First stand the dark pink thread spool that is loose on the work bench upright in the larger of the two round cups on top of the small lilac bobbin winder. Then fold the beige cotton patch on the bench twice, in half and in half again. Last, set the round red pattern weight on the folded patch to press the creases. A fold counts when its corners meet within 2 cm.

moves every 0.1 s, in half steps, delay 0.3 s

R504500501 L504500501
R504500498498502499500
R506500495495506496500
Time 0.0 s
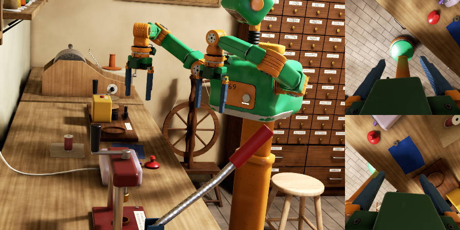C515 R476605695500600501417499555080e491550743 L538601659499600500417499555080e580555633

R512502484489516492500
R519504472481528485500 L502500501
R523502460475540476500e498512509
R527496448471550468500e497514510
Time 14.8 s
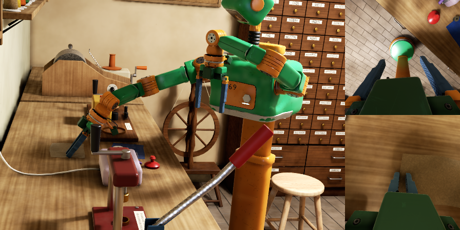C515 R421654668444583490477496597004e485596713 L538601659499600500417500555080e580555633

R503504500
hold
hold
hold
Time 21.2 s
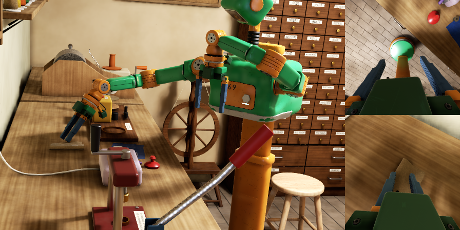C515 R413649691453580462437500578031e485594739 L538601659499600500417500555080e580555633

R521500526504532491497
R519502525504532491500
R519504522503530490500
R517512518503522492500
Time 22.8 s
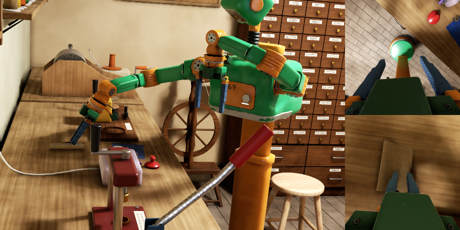C515 R419654700452587487473500596020e486593742 L538601659499600500417500555080e580555633

hold
hold
hold
hold
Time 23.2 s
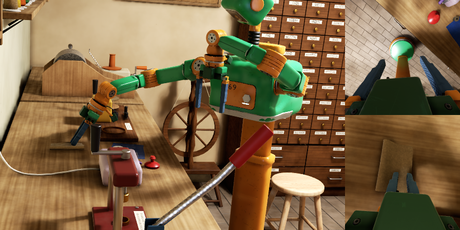C515 R419655701451586487473500596017e486593741 L538601659499600500417499555080e580555633

hold
R503504500500500500492
hold
R503504500500500497500
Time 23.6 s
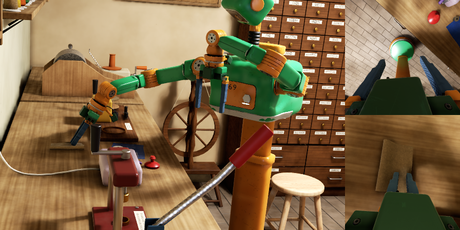C515 R419655701451586487473500596017e486594741 L538601659499600500417500555080e580555633

R503504500501500496495
hold
hold
R504494498
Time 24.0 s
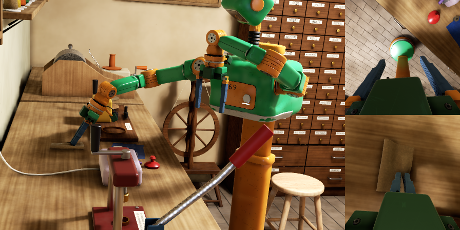C515 R419655701452587487473500596002e486594741 L538601659499600500417500555080e580555633

R505486496
R510486493500510500500
R516492492500518500500
R517500491500518500500
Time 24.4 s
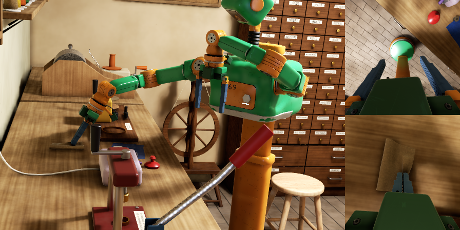C515 R419654700453587487473499596002e486593741 L537601659499600500417500555080e580555633

R513508492500514500500
R508506496500508500500
hold
hold
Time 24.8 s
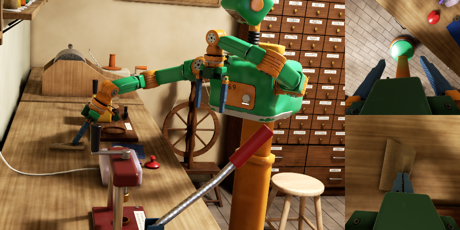C515 R421654698451587493485499599002e486595739 L538601659499600500417499555080e580555633

hold
R502498494500494500500
R498496489499488502516
R500496493499490502500
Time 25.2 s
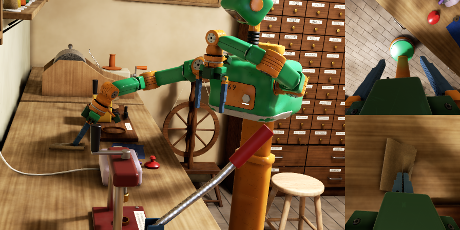C515 R421654698451587494486499599002e486595739 L538601659499600500417500555080e580555633

hold
hold
R503494500
R501474498
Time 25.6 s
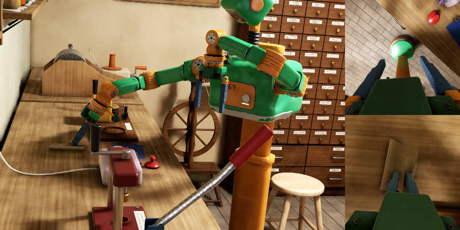C515 R421654696451587490480500598018e486595739 L538601659499600500417500555080e580555633

R498456496500496500504
R493464492499486502500
R490484490498476506503
R487496488497472508500
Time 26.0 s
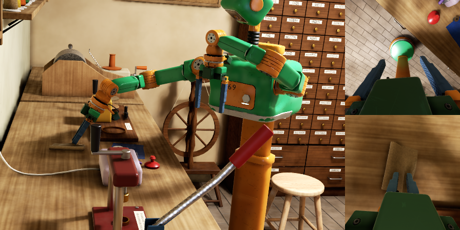C515 R420649696452587490479500598021e485593739 L538601659499600500417500555080e580555633

R484500485498470506503
R484504485498470506500
R486504485497470508503
R486502485495472506500
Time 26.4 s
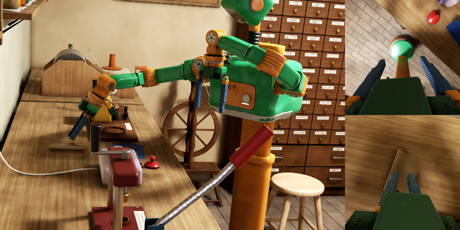C515 R417647693452585479460500592027e485593738 L538601659499600500417500555080e580555633

R488502486496474505500
R493500492499484504500
hold
hold
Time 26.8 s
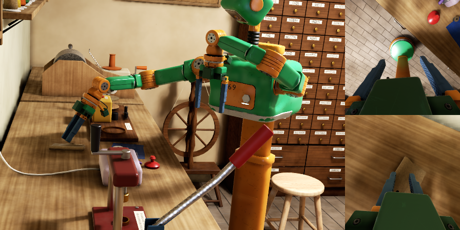C515 R413649689456583467441501581030e484595735 L538601659499600500417499555080e580555633

hold
hold
R504500501
R500510503498500503500
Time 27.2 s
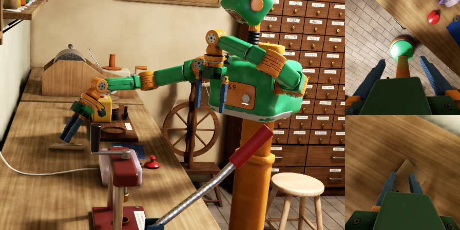C515 R413649689456583466439500579030e484595735 L538601659499600500417500555080e580555633

R498520506495500506500
R501524506
R503520502
R504512501
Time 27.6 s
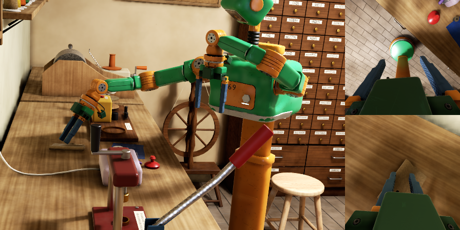C515 R412651689454581464439500579030e485596735 L538601659499600500417500555080e580555633

R504506501500502500500
R504504501500514500500
R506504502500526500500
R506504505501532498500
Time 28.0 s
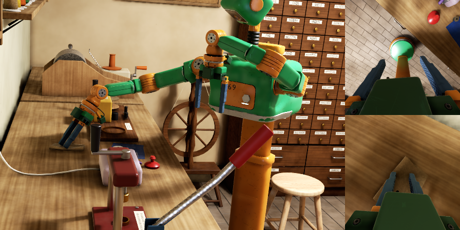C515 R412655690453581464439500580030e485597734 L538601659499600500417500555080e580555633

R506504505501534498500
R506504502500534497500
R506504502500534497500
R506506505500534497500
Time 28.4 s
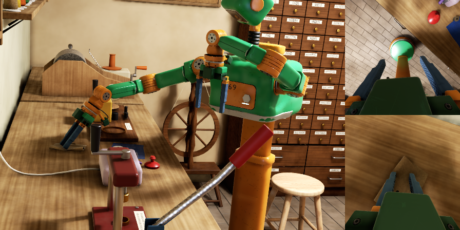C515 R412655690446581475458500591030e486598734 L538601659499600500417499555080e580555633

R506506505500534497500
R506506505501534498500
R508506503500534497500
R508506503500534497500
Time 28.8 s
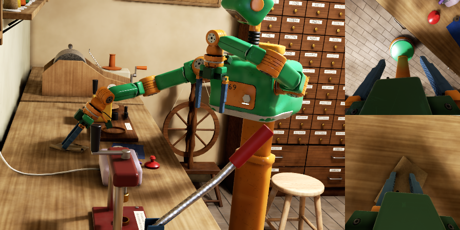C515 R413654691442580489482500598030e486600731 L538601659499600500417500555080e580555633

R506506505500534497500
R506506505500536497500
R508506503500536497500
R508506503500534497500
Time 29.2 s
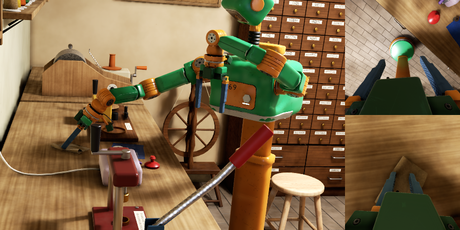C515 R413654691441580504507500600030e486601723 L538601659499600500417500555080e580555633

R508506503500532497500
R509506502500520497500
hold
hold
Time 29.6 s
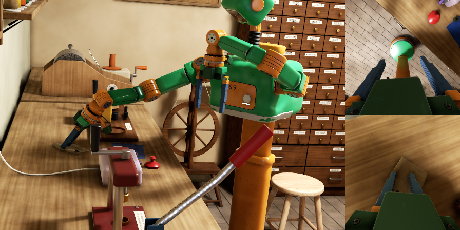C515 R413654692444580519532500595030e486600712 L538601659499600500417500555080e580555633

R504480505
R501458508498496499500
R498462509499484502500
R498480509498472503500
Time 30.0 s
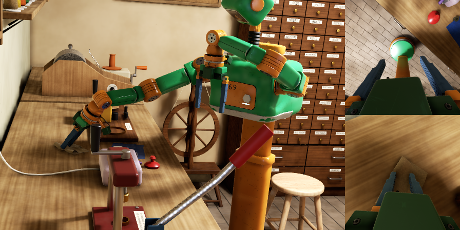C515 R414652692445581521535500594030e486599712 L538601659499600500417500555080e580555633

R498490509496466505500
R497494508498464506500
R497496508498464506500
R497498508496464505500
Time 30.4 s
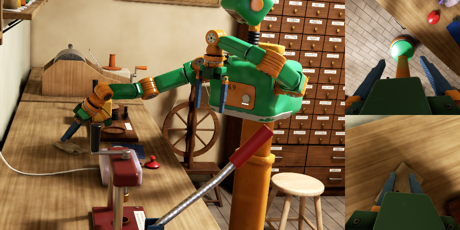C515 R412647693441580509518502598030e485600724 L538601659499600500417499555080e580555633

R498498509496464505500
R498498509498464506497
R498498509499464504497
R498496509498464503500
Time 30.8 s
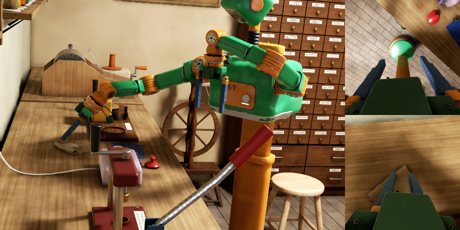C515 R411648695438578490490504599030e486598736 L538601659499600500417499555080e580555633

R498496509496466505500
R500498510498466506500
R500498510498466506500
R500498510498464506500
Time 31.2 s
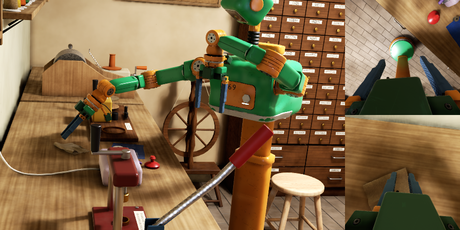C515 R410648696441576472463506593027e487594743 L538601659499600500417499555080e580555633

R501498508498464506500
R502502507498466506500
R502514507499476504500
R501522506499486504500
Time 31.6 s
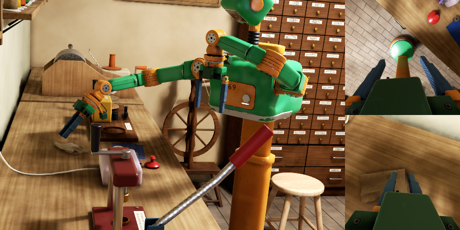C515 R409648699448573456440506580027e487594744 L538601659499600500417499555080e580555633

R503516502500492503500
hold
hold
hold
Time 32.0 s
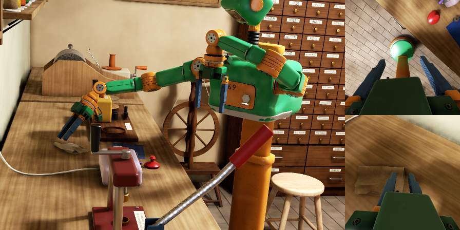C515 R409652699453572448430506571027e487597739 L538601659499600500417500555080e580555633

hold
hold
R507498500
hold
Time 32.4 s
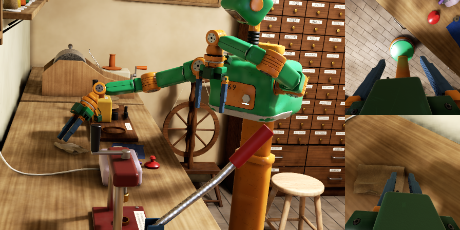C515 R409652700453572449430505571027e487597739 L538601659499600500417500555080e580555633

hold
hold
R504500501
R504506498503500500500
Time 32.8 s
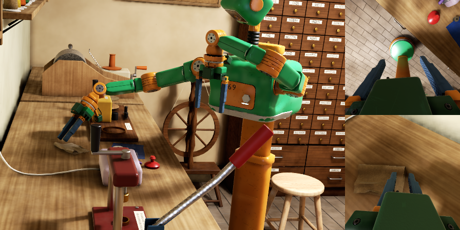C515 R409652699453572449430505571027e487597740 L538601659499600500417500555080e580555633

R505514496
R504518498
R504516501
R504508501
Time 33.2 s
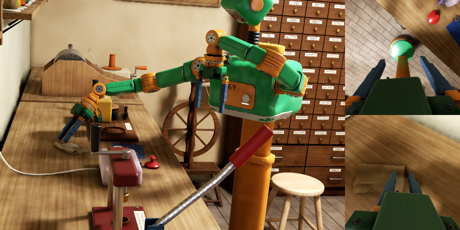C515 R409653699454573450430504571027e487598738 L538601659499600500417500555080e580555633

R504506501
hold
hold
hold
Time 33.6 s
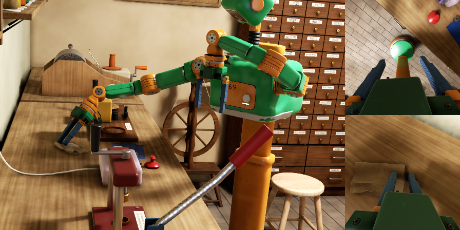C515 R409655699453572449430504571027e486599736 L538601659499600500417499555080e580555633

R504504501503500500500
R504504501504500501500
R504504501504500501500
hold
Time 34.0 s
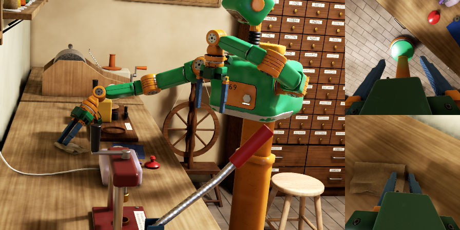C515 R409655699453572450430503571027e486599736 L538601659499600500417499555080e580555633

R504504501502500501500
hold
hold
R504504501501500498500
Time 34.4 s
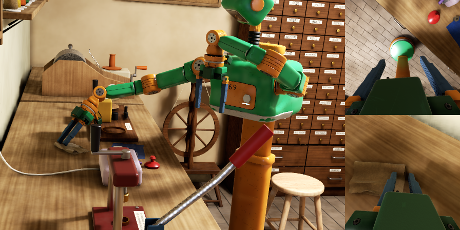C515 R409655699452573451430501571027e487599737 L538601659499600500417499555080e580555633

hold
hold
hold
R504504501500500497500
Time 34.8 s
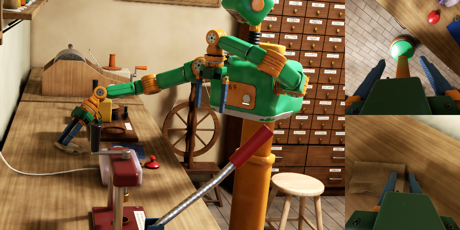C515 R409655699452573451430501571027e487599738 L538601659499600500417499555080e580555633

R504504501500500497491
hold
R504504501501500498485
R504504501502500497500
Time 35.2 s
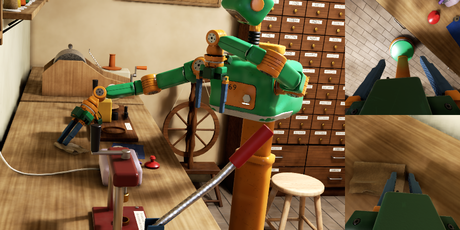C515 R409655699452573451430503571025e487599737 L538601659499600500417499555080e580555633

R503504502502500497495
R503504502501500498495
hold
hold
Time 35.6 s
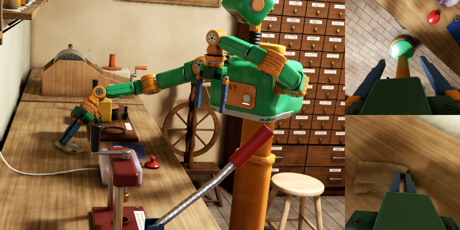C515 R409655699453574451430503571003e486598736 L538601659499600500417499555080e580555633

hold
hold
hold
hold
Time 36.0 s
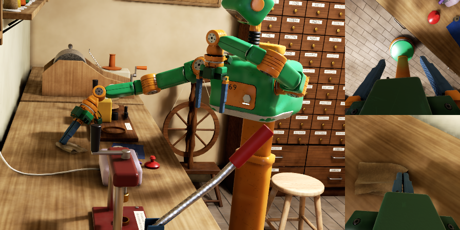C515 R409655699453573451430503571002e486599736 L538601659499600500417499555080e580555633

hold
hold
hold
hold
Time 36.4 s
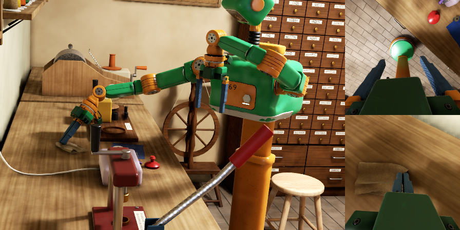C515 R409655699453573451430503571002e486599736 L538601659499600500417499555080e580555633

hold
hold
R504502501
hold
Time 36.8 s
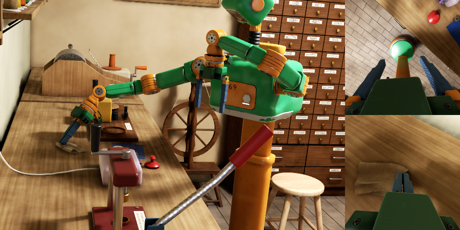C515 R409655699453573451430503571002e486599736 L538601659499600500417499555080e580555633

R503504502
hold
hold
hold
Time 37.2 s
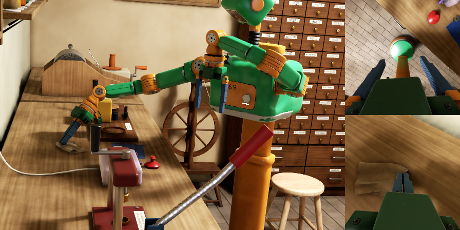C515 R409655699453573451430503571002e486599736 L538601659499600500417500555080e580555633

hold
hold
hold
hold
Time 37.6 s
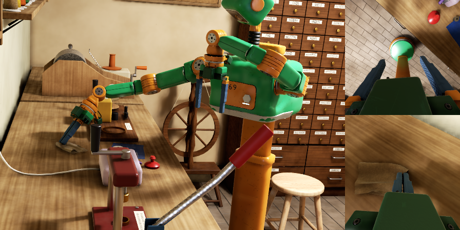C515 R409655699453573451430503571002e486599736 L538601659499600500417499555080e580555633

hold
hold
hold
hold
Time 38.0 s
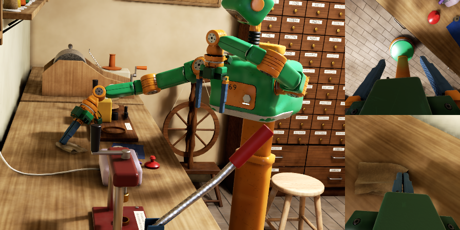C515 R409655699453573451430503571002e486599736 L538601659499600500417499555080e580555633

hold
hold
hold
hold
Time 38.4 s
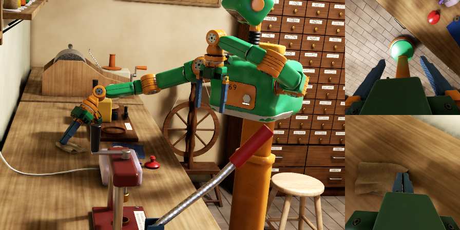C515 R409655699453573451430503571002e486599736 L538601659499600500417499555080e580555633

hold
hold
hold
hold
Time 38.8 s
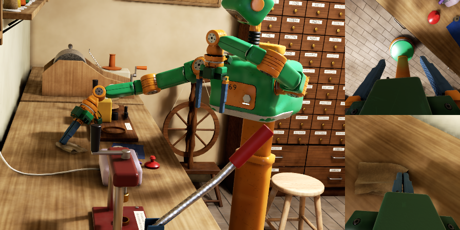C515 R409655699453573451430503571002e486599736 L538601659499600500417499555080e580555633

hold
hold
hold
hold
